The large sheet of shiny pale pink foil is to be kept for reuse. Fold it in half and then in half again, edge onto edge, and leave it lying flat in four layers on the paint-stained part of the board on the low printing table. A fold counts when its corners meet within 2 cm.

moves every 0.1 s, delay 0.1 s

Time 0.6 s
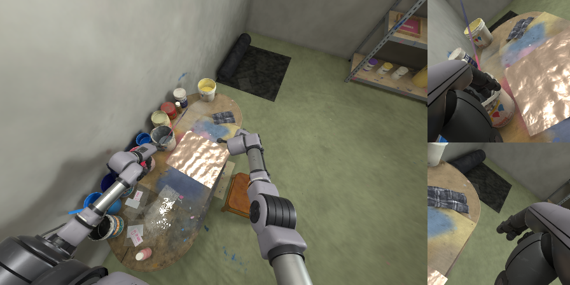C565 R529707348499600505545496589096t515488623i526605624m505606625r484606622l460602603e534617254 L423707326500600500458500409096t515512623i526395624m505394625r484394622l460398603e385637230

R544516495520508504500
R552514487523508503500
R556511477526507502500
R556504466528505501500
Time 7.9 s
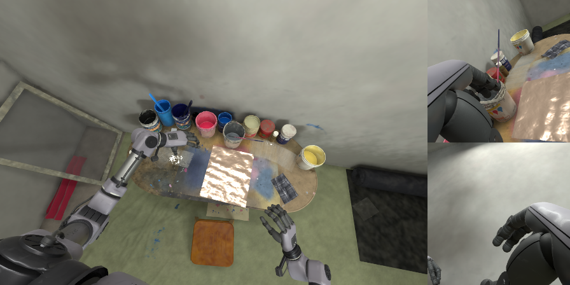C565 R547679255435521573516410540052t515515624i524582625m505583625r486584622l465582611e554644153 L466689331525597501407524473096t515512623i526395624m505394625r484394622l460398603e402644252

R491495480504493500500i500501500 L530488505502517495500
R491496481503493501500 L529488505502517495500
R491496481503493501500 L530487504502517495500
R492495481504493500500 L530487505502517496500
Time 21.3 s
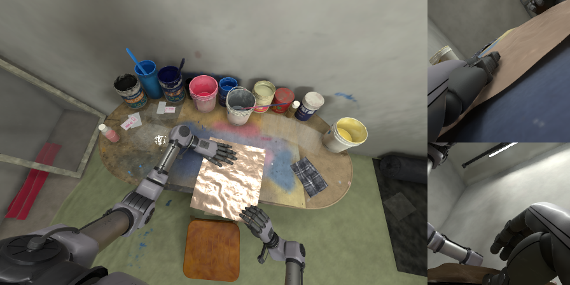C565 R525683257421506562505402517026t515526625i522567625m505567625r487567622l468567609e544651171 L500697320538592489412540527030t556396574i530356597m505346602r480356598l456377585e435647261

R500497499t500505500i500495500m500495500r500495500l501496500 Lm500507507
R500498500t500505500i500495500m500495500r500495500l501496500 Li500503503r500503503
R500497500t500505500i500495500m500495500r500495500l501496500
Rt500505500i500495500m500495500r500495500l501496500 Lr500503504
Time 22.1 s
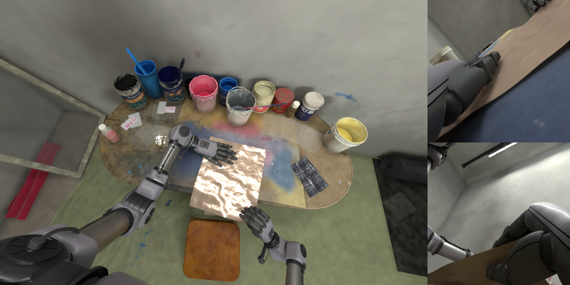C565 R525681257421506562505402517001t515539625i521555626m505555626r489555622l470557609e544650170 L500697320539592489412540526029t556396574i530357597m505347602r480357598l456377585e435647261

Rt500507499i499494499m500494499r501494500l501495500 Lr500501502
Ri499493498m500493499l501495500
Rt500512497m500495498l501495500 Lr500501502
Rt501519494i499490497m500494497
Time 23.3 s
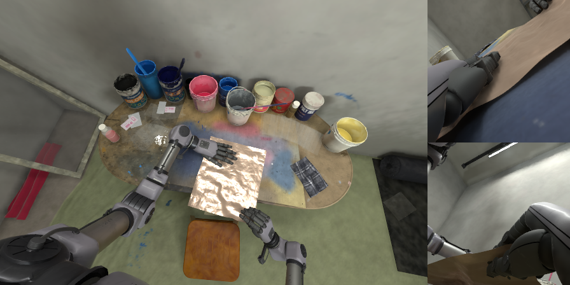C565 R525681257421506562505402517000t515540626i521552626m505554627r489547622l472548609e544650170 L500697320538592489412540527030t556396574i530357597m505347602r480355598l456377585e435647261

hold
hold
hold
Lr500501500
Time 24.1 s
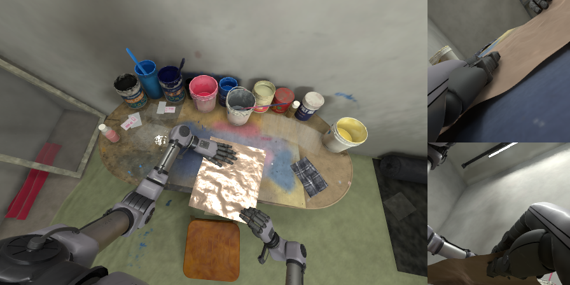C565 R525681257421506562505402517000t515541626i521551626m505554627r489547622l472548609e544650170 L500697320538592489412540527030t556396574i530357597m505347602r480356597l456377585e435647261

hold
hold
Lr500500501
hold
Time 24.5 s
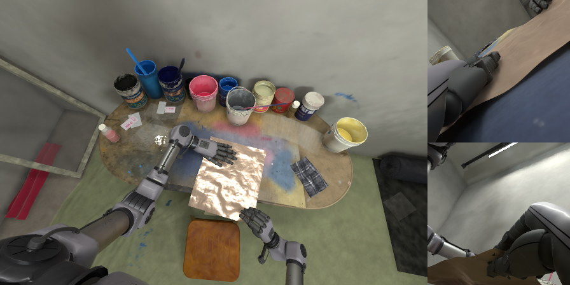C565 R525681257421506562505402517000t515541626i521551626m505554627r489547622l472548609e544650170 L500697320538592489412540527030t556396574i530357597m505346602r480356597l456377585e435647261

R500496500496500501500
R500491501491500502500
R500486501486500504500 L498505497
R500484502484501505500
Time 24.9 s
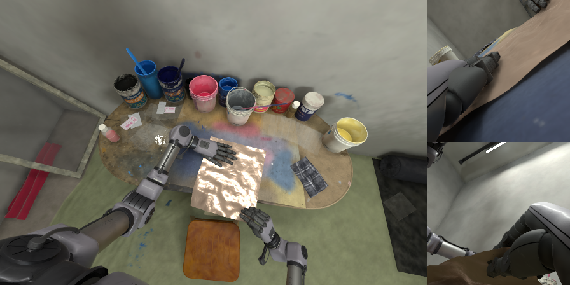C565 R525680257421509561506403523000t515541626i521551626m505554627r489547622l472548609e543650167 L500697320538592489412540527030t556396574i530357597m505346602r480355598l456377585e435647261

R501482504483501505500 L498506497
R501481506482501505500
R502481508482501506500 L498506498i499504504
R502484508482501506500
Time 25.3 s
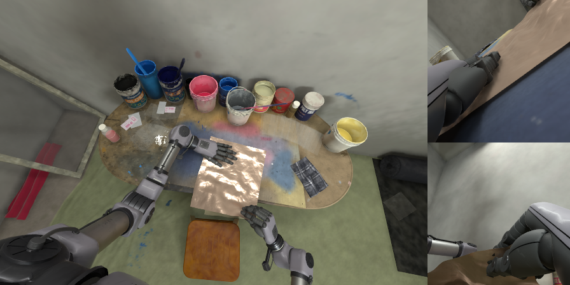C565 R526673259421519558513412546000t515540626i521551626m505554627r489547622l472548609e541647156 L500697320539592489412540526030t556396574i530356596m505346601r480355597l456377585e435647261

R503486509482500505500
R503485510482500505500 Lm500508509
R503485511483501505500
R503485512483501505500
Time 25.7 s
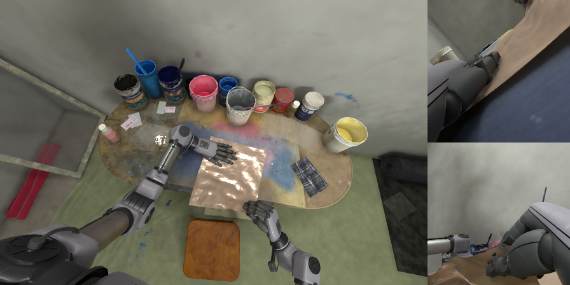C565 R527666263419527552519429567000t515540626i521552626m505554627r489547622l472548609e540645151 L500697320539591489413541526030t556396574i530356596m505346601r480355597l456377585e435647261

R503486514482500506500 Lr500502501
R504486515482500506500 Li499505505m500508508
R505488515482501505500 Lr500502502
R505489516482501505500 Li499505506
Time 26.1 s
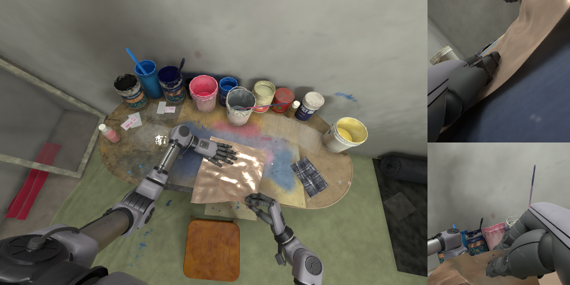C565 R529661269416532544524450583000t515540626i521552626m505554627r489547622l472548609e536646153 L500697320539591489413541526030t556396574i530356596m505346601r480355597l456377585e435647261

R505491518482501505500 Lm500508509
R505493519482500505500
R506493519482500505500 Lm500509509
R506494519481500505500
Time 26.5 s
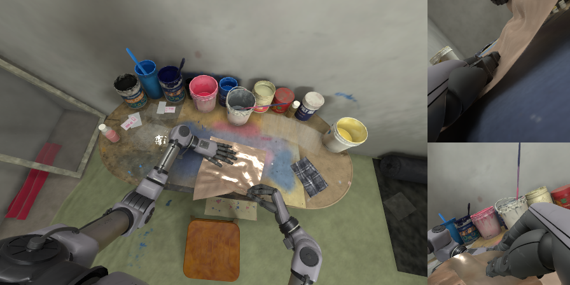C565 R531657276414536536528475593000t516540626i521552626m505554627r489547622l472548609e531649163 L500697320539591489413541527030t556396574i530356596m505346601r480355597l456377585e435647261

R506495519482501505500
R506496520482501505500 L498506497i499505506
R506497520482500505500 Lr500501502
R506498520482500505500
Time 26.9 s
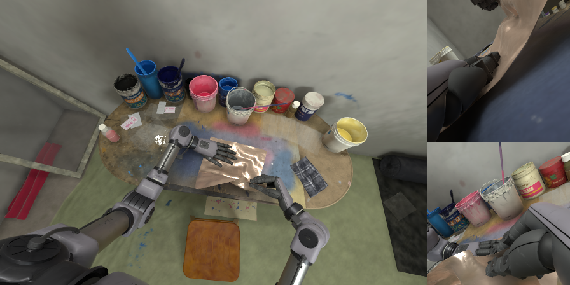C565 R533655284411538526529502596000t516540626i521552626m505554627r489547622l472548609e529652178 L500697320539591489413541527030t556396574i530356597m505346602r480355597l456377585e435647261

R506499520482500505500 L498506497500500504500i499504505
R506500521482500505500
R506501521482500505500 Lr500502502
R507502521482500505500 Li499505505
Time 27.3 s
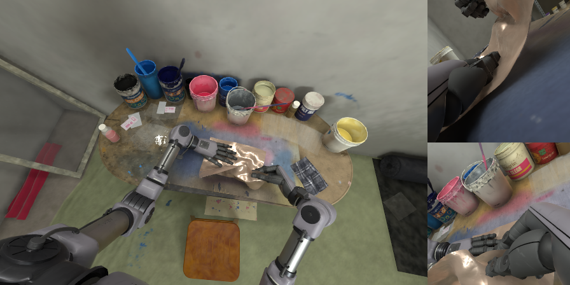C565 R536654293408536517528530591000t516540626i521552626m505554627r489547622l472548609e531652194 L500697320539591489413541526030t555396574i530356597m505346602r480355597l456377585e435647261

R506502520482500505500
R506501519484500504500 Li499504503
R504500513489500503500 Li499506505
R502500505495500501500
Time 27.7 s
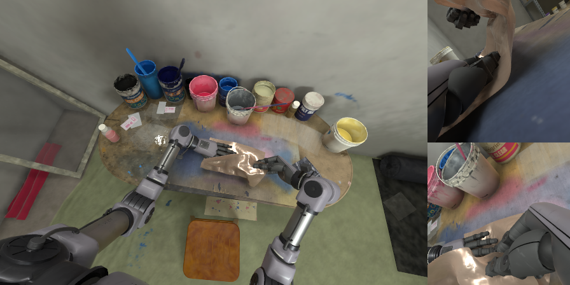C565 R538655301405531508525553581000t516540626i521552626m505554627r489547622l472548609e536649209 L500697320539591489413541526029t555396574i530357597m505347602r480355598l456377584e435647261

Lt500500501i499505505
Lr500502501
hold
hold
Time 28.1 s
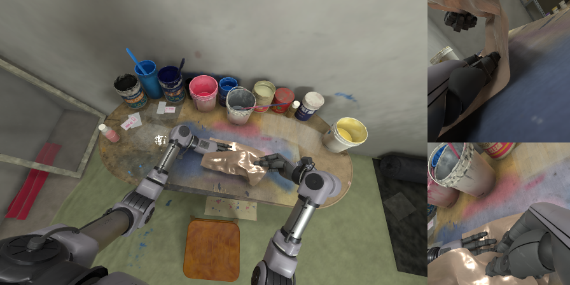C565 R539655302405531507524557578000t516541626i521552626m505554627r489547622l472548609e536648212 L500697320539591489413541526029t555396575i530357597m505347602r480356598l456377584e435647261

Lt502500500i499505506
hold
Li499504506r500501502
hold
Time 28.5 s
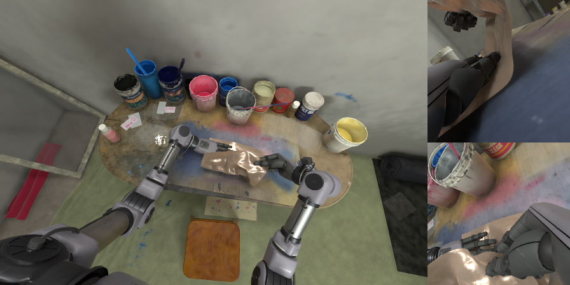C565 R539655302405531507524557578000t516541626i521552626m505554627r489547622l472548609e536648212 L500697320539591489413541526030t556396575i530357597m505347602r480356597l456377584e435647261

hold
Lt499500500
Li499507507
Lm500508509
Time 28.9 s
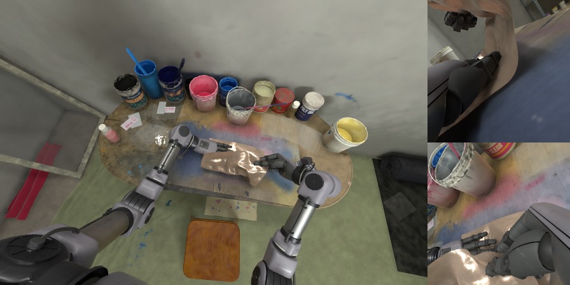C565 R539655302405531507524557579000t516541626i521552626m505554627r489547622l472548609e536648212 L500697320539591488413541526030t556397575i530357597m505347602r480356598l456377584e435647261

hold
Li499505505r500501501
Li499505504
Lm500507507
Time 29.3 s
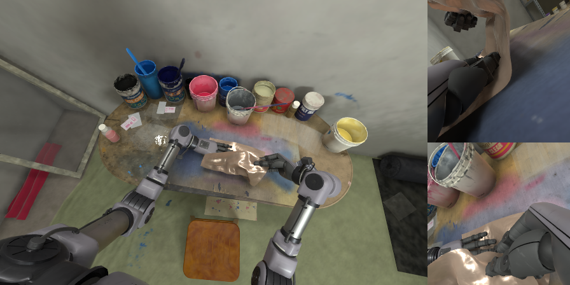C565 R539655302405531507524557579000t516541626i521552626m505554627r489547622l472548609e536648212 L500697320539591489413541526030t555396575i530357597m505347602r480356598l456377585e435647261

Lm500507507
hold
Lm500508508
R500501500499500500500 Li499505506
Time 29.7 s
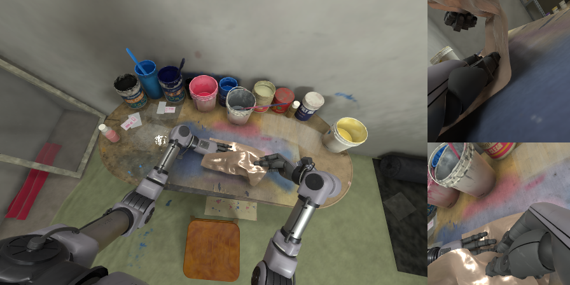C565 R539655302405531507524557579000t516541626i521552626m505554627r489547622l472548609e536648212 L500697320539591489413541526030t555396575i530357596m505346602r480355597l456377584e435647261

R503503508494500502500 Li499505506
R505506516488499504500
R507507522483499504500 Li499505506
R507508523482500504500 Li499505506
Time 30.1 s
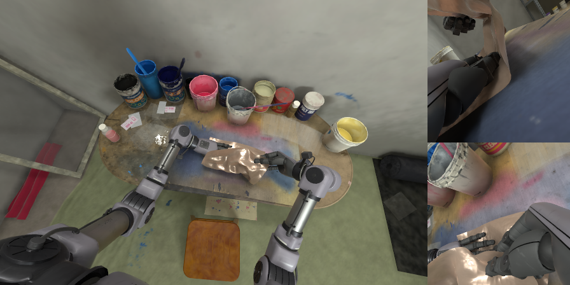C565 R540656306404528503522564573000t516541626i521552626m505554627r489547622l472548609e539646217 L500697320539591489413541526030t555396575i530357596m505346602r480355597l456377584e435647261

R507508523482500505500 Li499505506
R507510521482500505500 Lt501500500i499505506
R507511521482500504500 Li499505506m500508509
R507512520482500504500
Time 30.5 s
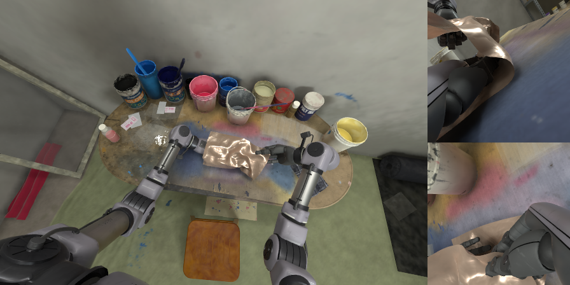C565 R543659315402520496515583554000t516540626i521552626m505554627r489547622l472548609e546638231 L500697320539591489413541526030t555396575i530357597m505346602r480355597l455377584e435647261

R506512518483500504500 Lt501500499
R505511515485501503500 Lt502500499
R503507508491501501500 Li499504504
Li499506506m500509508
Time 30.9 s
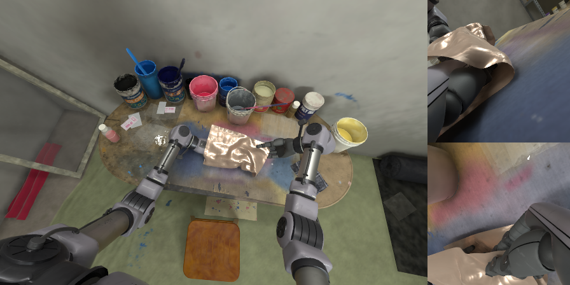C565 R545663323401512492509594532000t516540626i521552626m505554627r489547622l472548609e553624245 L500697320539591489413541526029t554395574i530356597m505346602r480355597l455377584e435647261

R500502498 Lt501500500i499505505r500501502
Lt501501501m500508508
R499501499500500500500 Lt502501501i499505505
Lt499500501m500508508
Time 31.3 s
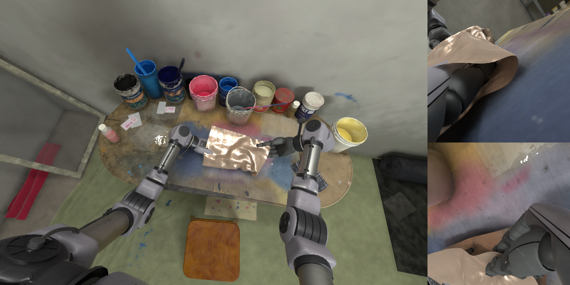C565 R546664324401512492509595530000t516541626i521552626m505554627r489547622l472548609e554623247 L500697320539591488413541526029t556396574i530357597m505347602r480355597l455377584e435647261

Lt500500501r500501501
Lt499500500
Lt501500500
Li499506506m500508509
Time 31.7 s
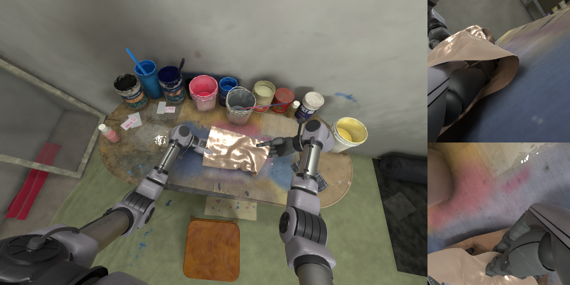C565 R545664324401512492509595530000t516541626i521552626m505554627r489547622l472548609e554623247 L500697320539591489413541526030t555396575i530357597m505347602r480355597l455377584e435647261

Lt501500500m500509509
Lm500508509
Lr500502502
Lt502500500
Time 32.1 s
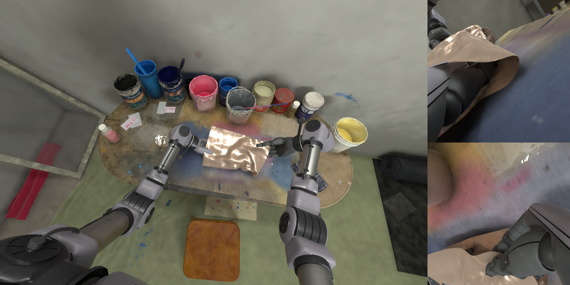C565 R545664324401512492509595530000t516541626i521552626m505554627r489547622l472548609e554623247 L500697320539591489413541526029t555396575i530357596m505347602r480355597l455377584e435647261

hold
Lt502501500
hold
Lt500500499m500508508
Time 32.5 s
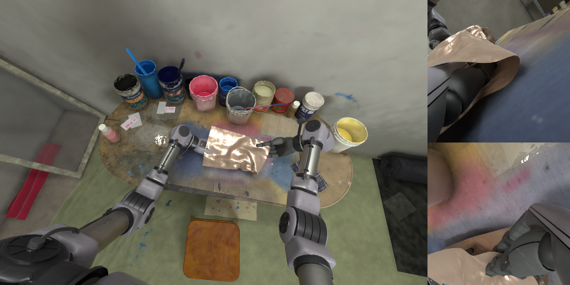C565 R545664324401512492509595530000t516541626i521552626m505554627r489547622l472548609e554623247 L500697320539591489413541526029t556396574i530357597m505347602r480355598l455377584e435647261

Li499505507
hold
Lt500500501
R500504498499500500500 Li499505506
